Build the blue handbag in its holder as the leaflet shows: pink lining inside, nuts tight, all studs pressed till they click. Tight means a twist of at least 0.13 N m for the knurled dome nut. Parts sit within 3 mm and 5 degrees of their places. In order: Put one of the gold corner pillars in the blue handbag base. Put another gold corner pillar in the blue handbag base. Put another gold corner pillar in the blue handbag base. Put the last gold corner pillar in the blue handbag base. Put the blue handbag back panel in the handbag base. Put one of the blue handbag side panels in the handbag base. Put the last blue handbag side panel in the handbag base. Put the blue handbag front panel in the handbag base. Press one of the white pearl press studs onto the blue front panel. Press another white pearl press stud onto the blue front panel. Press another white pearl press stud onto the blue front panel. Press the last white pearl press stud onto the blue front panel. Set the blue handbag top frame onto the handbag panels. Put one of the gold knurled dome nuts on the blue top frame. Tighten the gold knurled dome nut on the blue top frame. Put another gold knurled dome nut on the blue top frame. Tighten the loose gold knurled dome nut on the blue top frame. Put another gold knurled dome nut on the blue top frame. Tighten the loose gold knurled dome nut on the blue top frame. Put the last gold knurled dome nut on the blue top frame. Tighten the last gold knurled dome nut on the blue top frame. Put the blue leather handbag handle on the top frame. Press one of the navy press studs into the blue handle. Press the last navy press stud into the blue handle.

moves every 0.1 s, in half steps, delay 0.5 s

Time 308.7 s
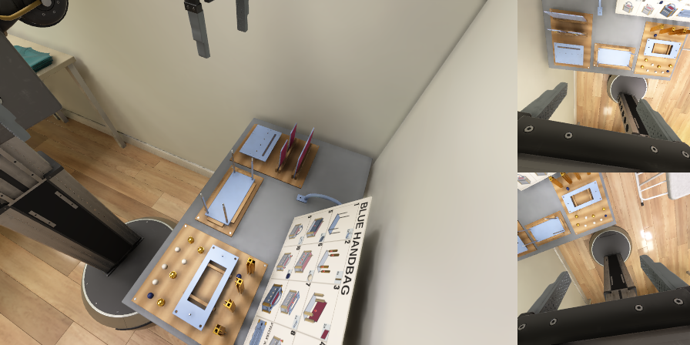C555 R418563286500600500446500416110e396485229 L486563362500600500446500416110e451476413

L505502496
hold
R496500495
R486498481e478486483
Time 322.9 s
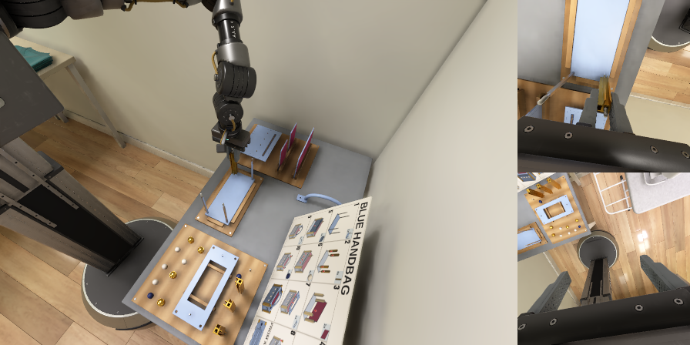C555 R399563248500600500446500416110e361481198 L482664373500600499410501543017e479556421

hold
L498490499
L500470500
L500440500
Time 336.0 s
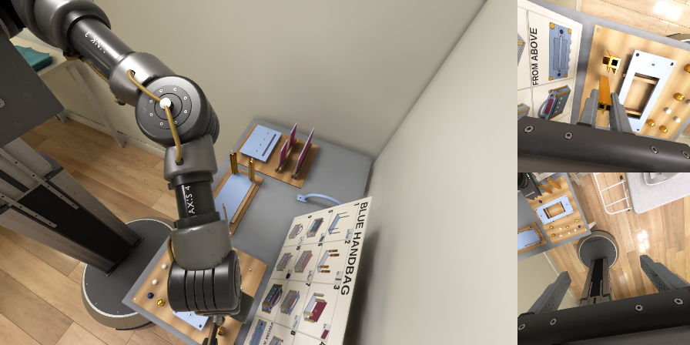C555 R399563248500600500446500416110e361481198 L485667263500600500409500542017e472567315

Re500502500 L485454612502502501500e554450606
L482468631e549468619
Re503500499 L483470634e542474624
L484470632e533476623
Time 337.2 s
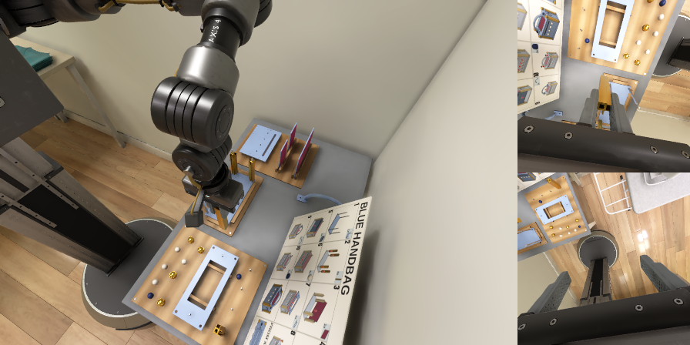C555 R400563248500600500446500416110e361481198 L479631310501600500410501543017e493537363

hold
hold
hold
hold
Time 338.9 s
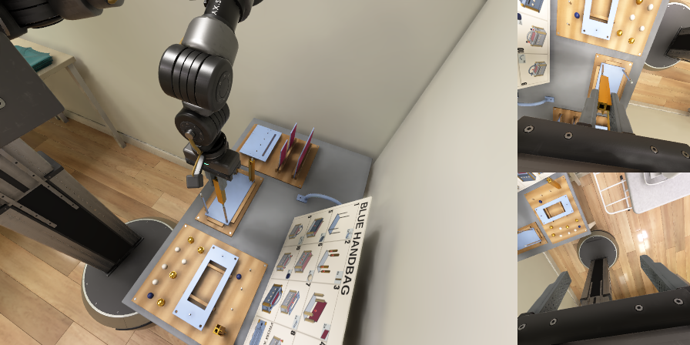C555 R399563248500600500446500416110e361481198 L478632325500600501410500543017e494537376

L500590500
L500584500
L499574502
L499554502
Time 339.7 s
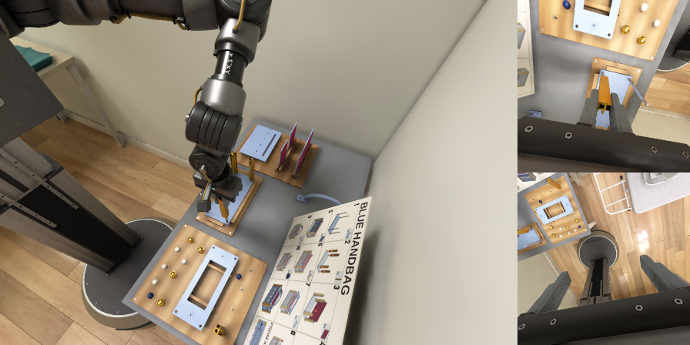C555 R400563248500600500446500416110e361481198 L478656324500600501410500543017e494553372

hold
L500500500500498500518
hold
hold
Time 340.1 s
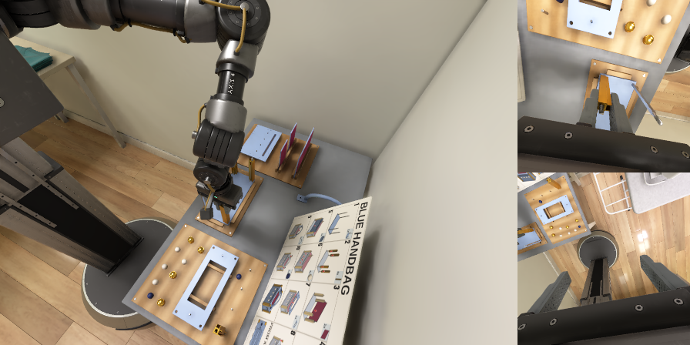C555 R399563248500600500446500416110e361481198 L478664325500600500410500543017e493559372

hold
hold
hold
L500488500
L500468500
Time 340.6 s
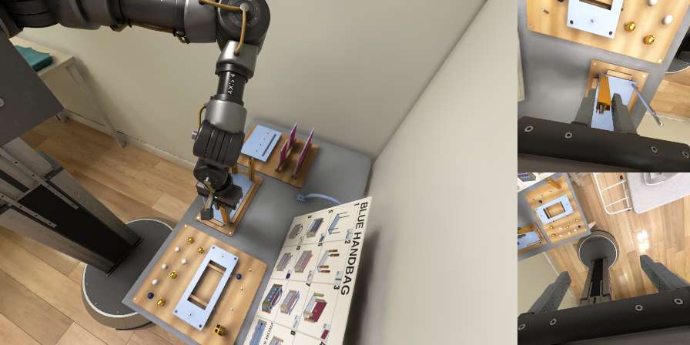C555 R399563248500600500446500416110e361481198 L478665325500600500409500542033e493559372

L500442500
L499416497e506440506
L500424467e505446474
L502460418500502500500e500470422
L504500379
L506514361
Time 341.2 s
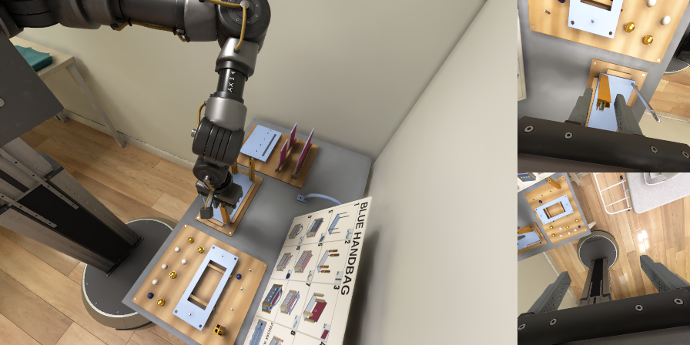C555 R400563248500600500446500416110e361481198 L478662325500600500409500542035e493558372

L505516358
L503514362
L503514362e453516373
L503514362e442516372
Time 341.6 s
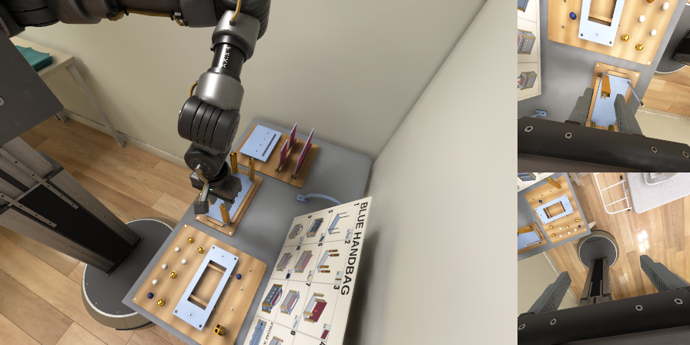C555 R399563248500600500446500416110e361481198 L478649318501600500410501543035e494549367

L504516360e429518374
L504518365e416526375
L506514383e412526389
L503510417
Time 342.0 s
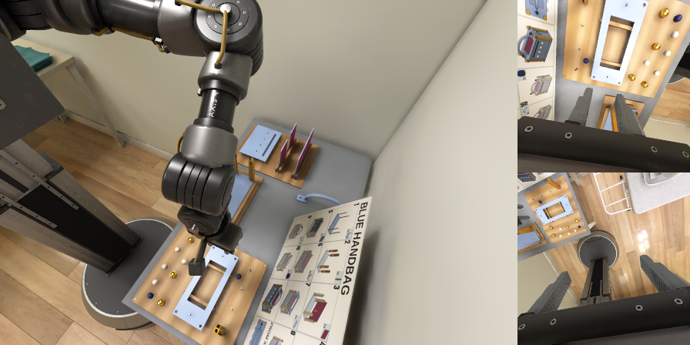C555 R400563248500600500446500416110e361482198 L479652290500600501410500543035e489552341

L504506453498502499500
L503504481
hold
L503500502
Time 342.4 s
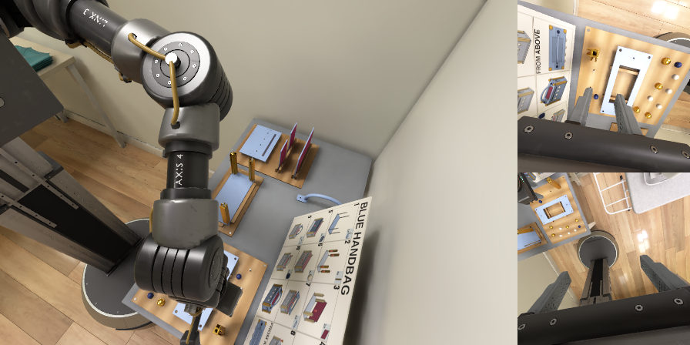C555 R399563248500600500446500416110e361481198 L480655262500600501410499543035e475556315

hold
hold
hold
hold
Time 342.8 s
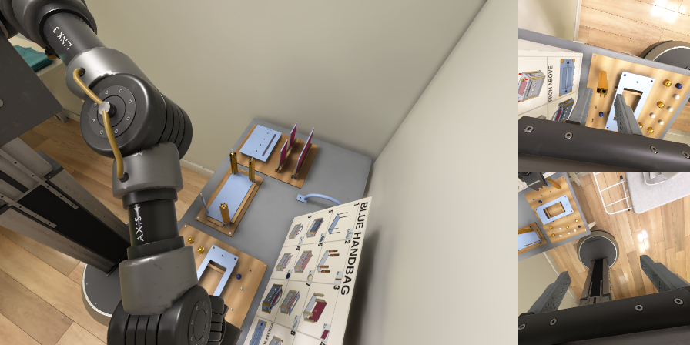C555 R399563248500600500446500416110e361481198 L480656250500600500410500544035e463560303

L500510500
L502524501
L500540500
L501546498
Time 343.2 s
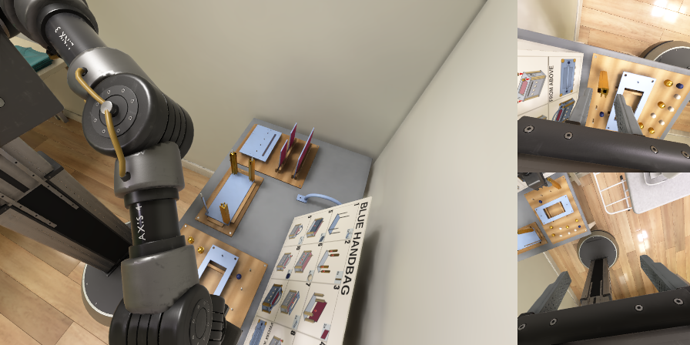C555 R399563248500600500446500416110e361481198 L480657250500600500410500544035e463560303

L499542497
L502532501
L500518500
L500506500500500500464
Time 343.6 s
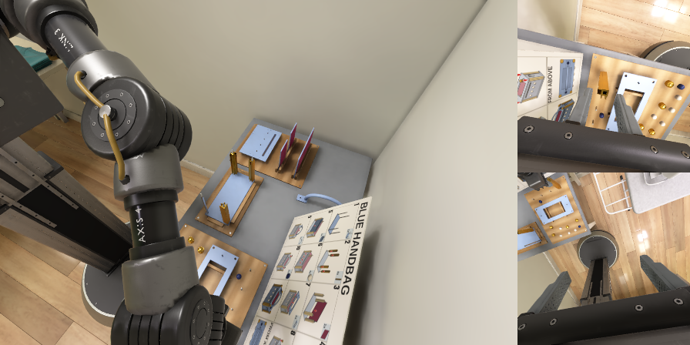C555 R399563248500600500446500416110e361481198 L480660250500600500410500544035e461563302

hold
L500500500
hold
hold
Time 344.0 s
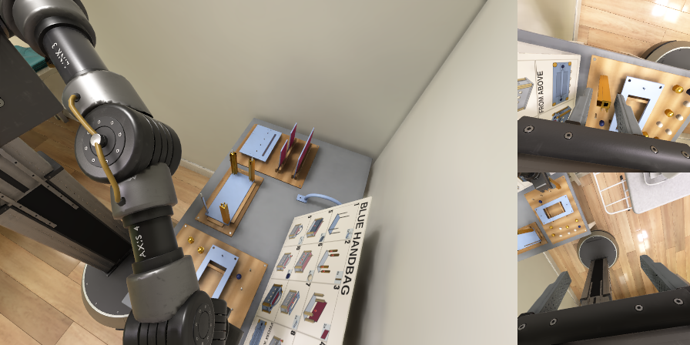C555 R399563248500600500446500416110e361481198 L480667250500600500410500544035e457568300

hold
L500496500
L500480500
L500456500
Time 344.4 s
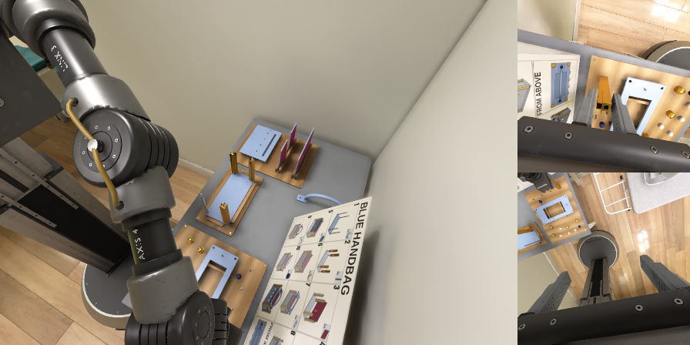C555 R399563248500600500446500416110e361481198 L480668250500600500410500544017e456569299

L501422503
L498400515
L490408548
L480434587
L475454617
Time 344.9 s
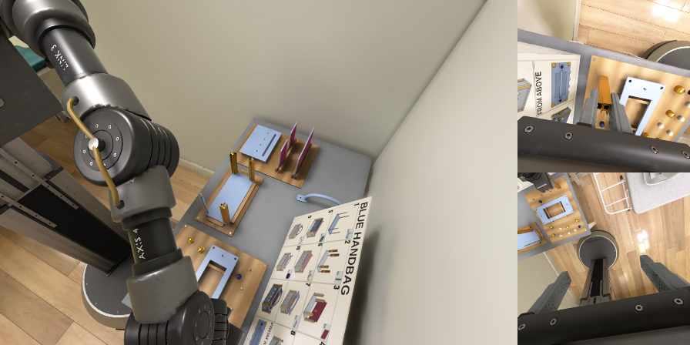C555 R399563248500600500446500416110e361481198 L480666250500600500410500544017e457568300

L472462629
L470468633e561472615
L470470633502498501500e549464610
L469470634e541462607
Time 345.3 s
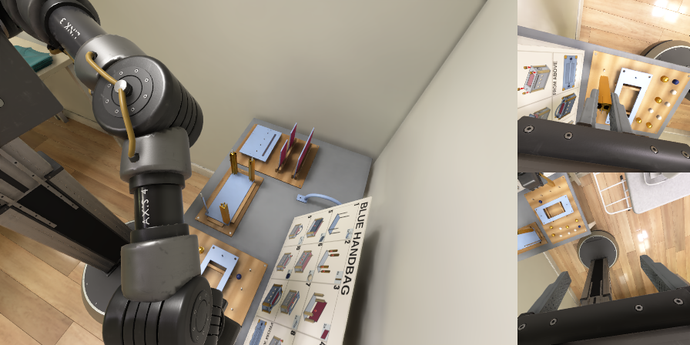C555 R399563248500600500446500416110e361481198 L480650253501600500410501544017e470555308

L468470636e532456606
L469468634e524452603
L469472637e517462606
L470470633e510472604
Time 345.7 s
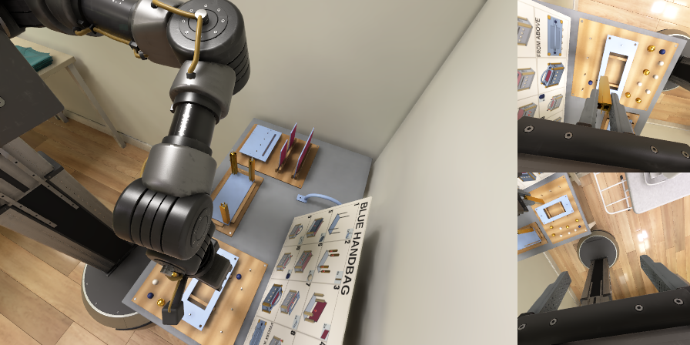C555 R400563248500600500446500416110e361481198 L474641277501600499410501544017e486548332

L472474622e505480600
L476478596
L482486565
L490492534
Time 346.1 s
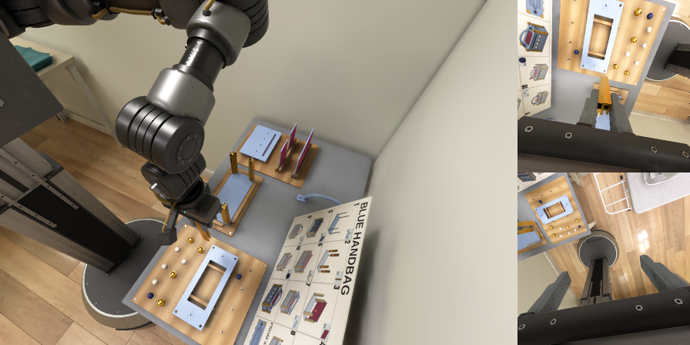C555 R399563248500600500446500416110e361481198 L468635304501600499410501543017e492540353

hold
hold
hold
hold
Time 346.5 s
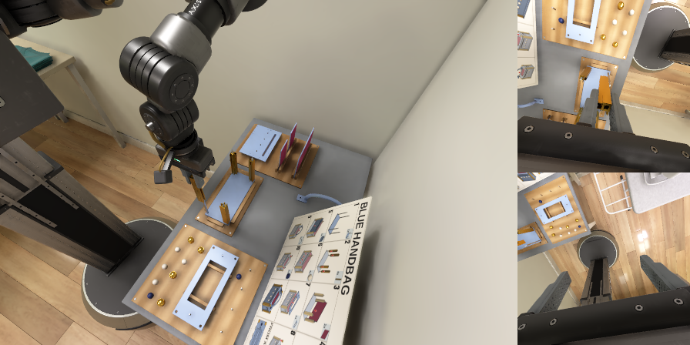C555 R399563248500600500446500416110e361481198 L463629327501600499410501543017e494535373

L501510503
L501520503500502500500
L501524503
L500524500
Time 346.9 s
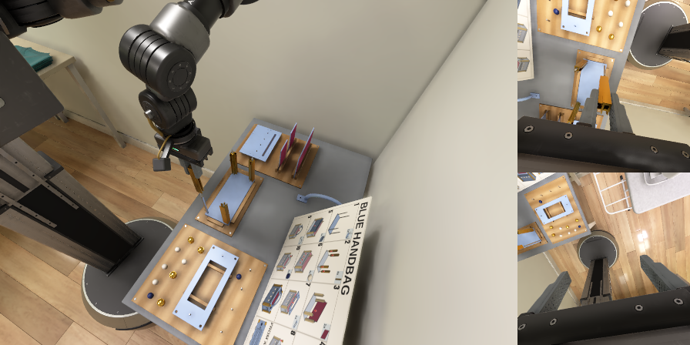C555 R399563248500600500446500416110e361481198 L462628331500600500410500543017e493534376

L500526500
L500532500
L500550500
L500572500
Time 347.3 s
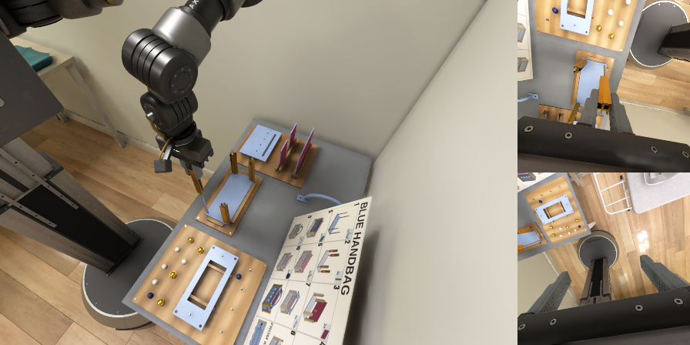C555 R399563248500600500446500416110e361481198 L462631332500600500410500544017e494537377

L500588500e498566492
L500592500e495566492
L500584500
L500572500
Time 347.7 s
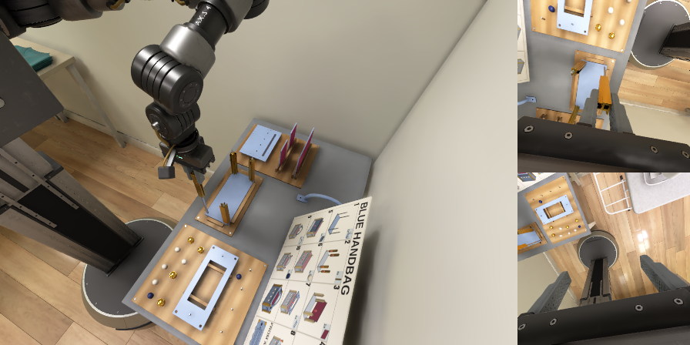C555 R399563248500600500446500416110e361481198 L462637332500600500410500544017e494543376

L500552500
L499534502
L500516500
hold
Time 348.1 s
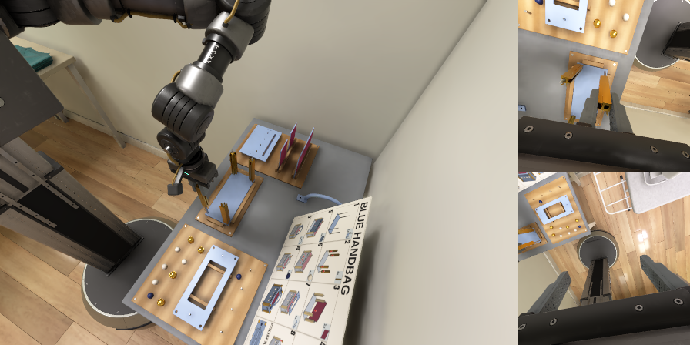C555 R400563248500600500446500416110e361481198 L462655332500600501410500544017e493557374

hold
L500502500500500500518
hold
hold
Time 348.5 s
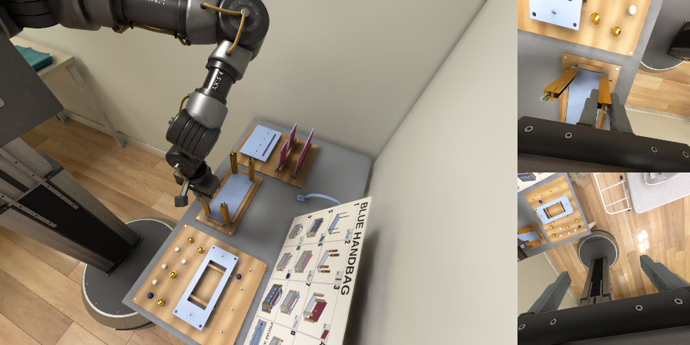C555 R399563248500600500446500416110e361481198 L462664332500600500410500544017e492563375

hold
hold
L500498500
L500496500
L500480500
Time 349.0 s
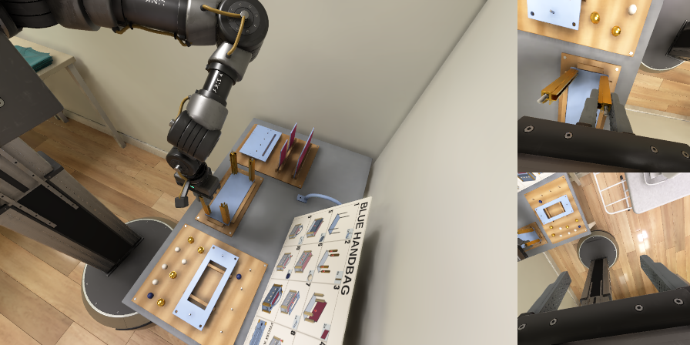C555 R399563248500600500446500416110e361481198 L462665332500600500410500544024e492563375

L500460500
L500432500
L504416505503500499496e508432498
L526422522506500499500
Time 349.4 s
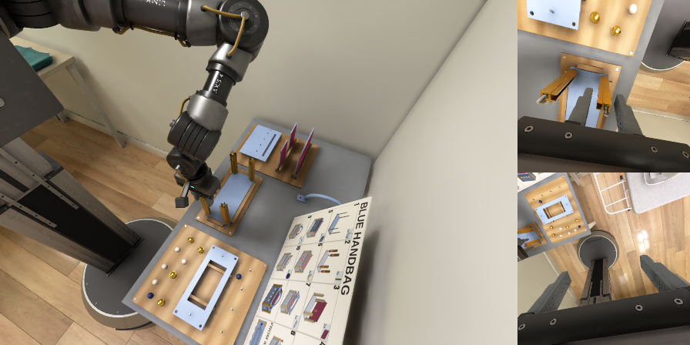C555 R399563248500600500446500416110e361481198 L462665332500600500410500544035e492563375

L555446540507500497500
L583472560507500497500
L601490572507500497500
L607502578509498496500e488482578
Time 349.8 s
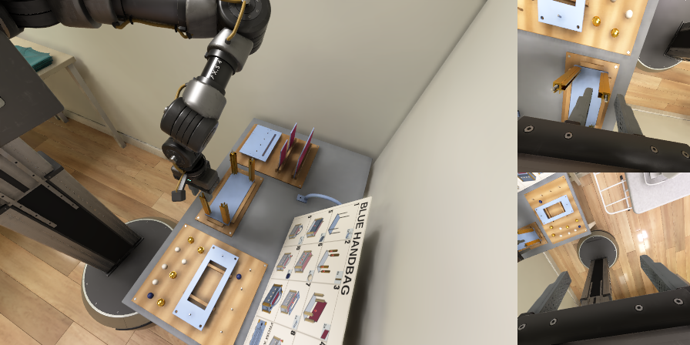C555 R400563248500600500446500416110e361481198 L462655332500600500410500544035e493558375

L608504576508500495500e485484564
L606506575508500495500
L606508575508500495494
L606514575508500495500
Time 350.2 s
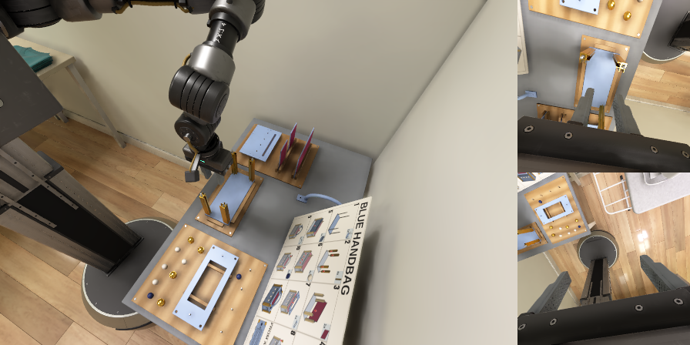C555 R399563248500600500446500416110e361481198 L475645341502600504410500544031e493547385

L608520576508500495500
L610524577509500494500
L608524576509500494500
L606522575508500495500
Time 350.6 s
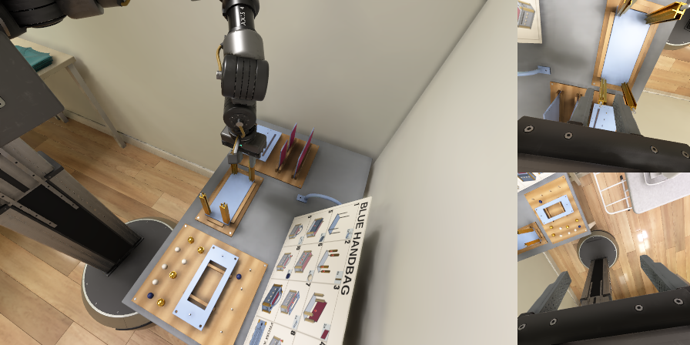C555 R399563248500600500446500416110e361481198 L499646358504599510410500544031e489544401

L606522575508500495500
L602522570509500494500
L596522566
L575518550505500496500
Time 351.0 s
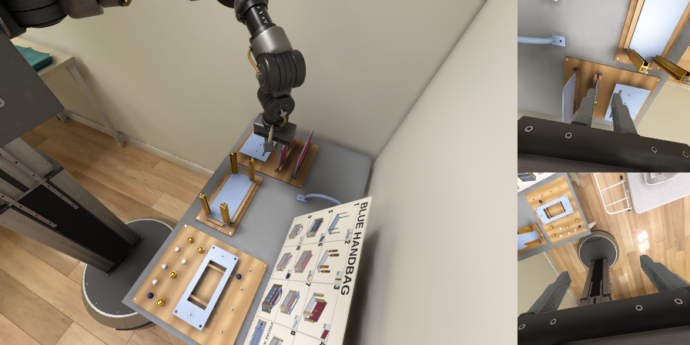C555 R400563248500600500446500416110e361481198 L518650371507599514410500544025e488546404

L552512533505500496500
L526506512
hold
L500498500
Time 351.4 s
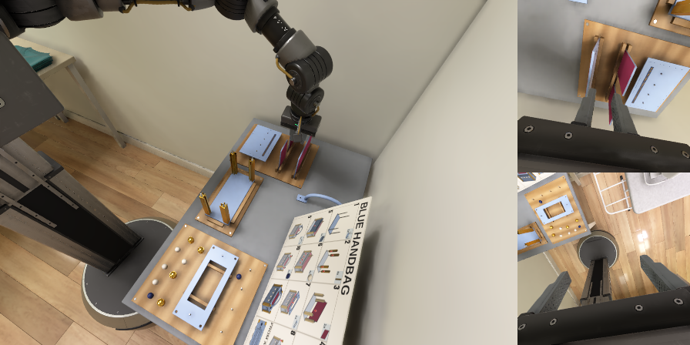C555 R399563248500600500446500416110e361481198 L539654387509598519410499543025e489550400

hold
L500500500
hold
hold
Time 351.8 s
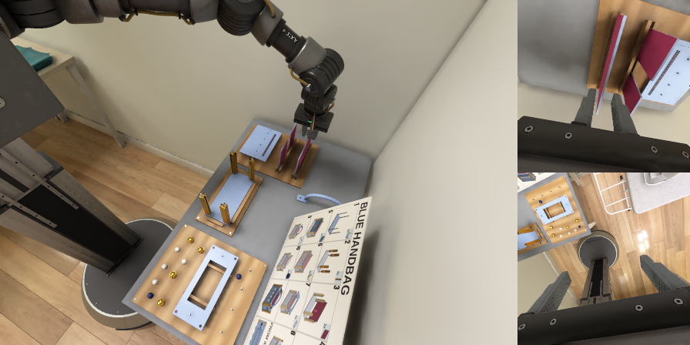C555 R400563248500600500446500416110e361481198 L548656393510597521410500543025e491556392

L499500497
hold
hold
hold
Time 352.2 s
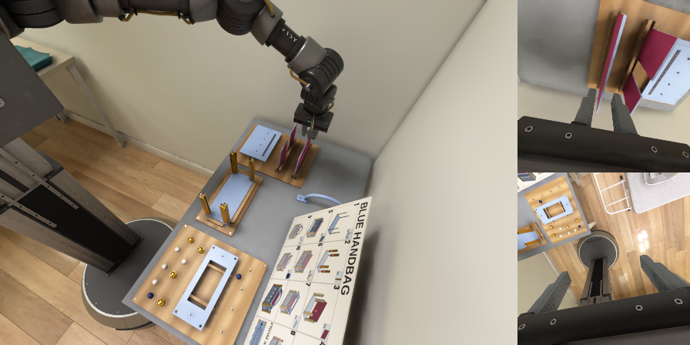C555 R399563248500600500446500416110e361481198 L548656393510597522410500543025e491556392

L498522499500500500493
L498542499
L498554499
L501546498
L501530498
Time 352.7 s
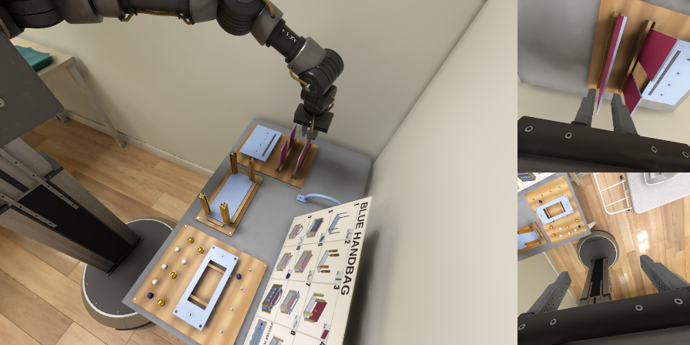C555 R399563248500600500446500416110e361481198 L548656392510597522410500543025e491556392

L500512500500500500481
hold
hold
hold
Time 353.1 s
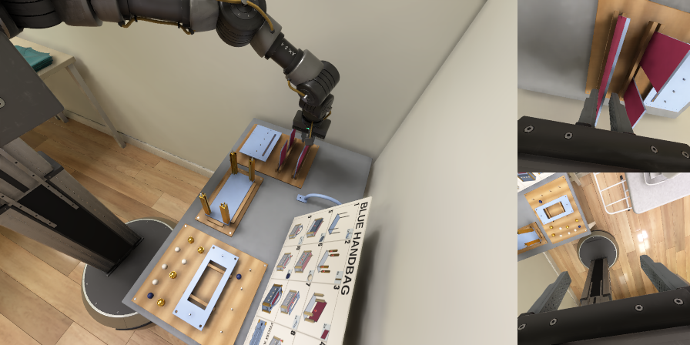C555 R400563248500600500446500416110e361481198 L548666392510597522410500543018e491563388

L500496500
L500480500
L500456500500502500500
L500424500500512500500
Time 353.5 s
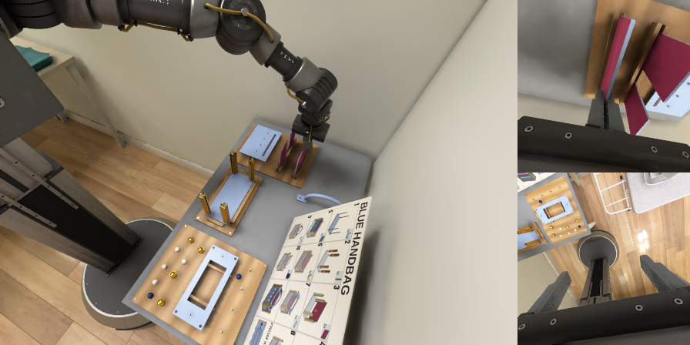C555 R399563248500600500446500416110e361481198 L548667392510597522410500543003e490565387

L500398500498526499500
L496384495500544500500
L489386488499560502500
L471410472499576502500e471446579
L453438455499590502500e466468578
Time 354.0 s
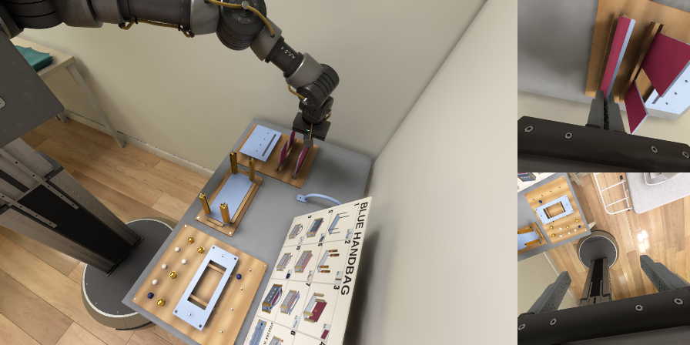C555 R400563248500600500446500416110e361481198 L548662392510597522410500544003e491558392

L433466438499602502500
L422480426501610503500
L410490421501616503500
L410490418500616504500
